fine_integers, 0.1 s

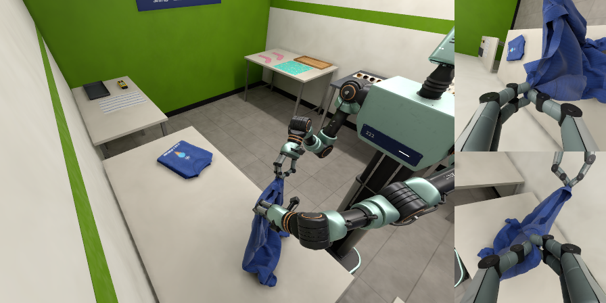R 506 -150 1233, 62 41 -67, 78 -40 48, 0, tips 0 -5 142, 12 7 144, -12 8 144. L 697 -40 1261, 5 -75 -66, -37 60 -71, 0, tips 0 4 141, 12 -8 145, -12 -6 144. Base. Camera 985 258 1895, -35 -66 -67, -88 47 0
50638,-15046,123258,22668,16939,12529,0,0,-470,14166,1151,710,14430,-1152,788,14436,69725,-4040,126078,5552,-27133,12421,0,0,406,14126,1151,-786,14491,-1151,-623,14406,0,0,0

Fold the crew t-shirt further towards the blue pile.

50724,-15153,123141,22758,16828,12483,0,0,1524,12937,1151,-1060,13581,-1152,-877,13614,69786,-4087,125917,5723,-27181,12390,0,0,-1513,12935,1151,1074,13571,-1152,1014,13571,18,-23,2
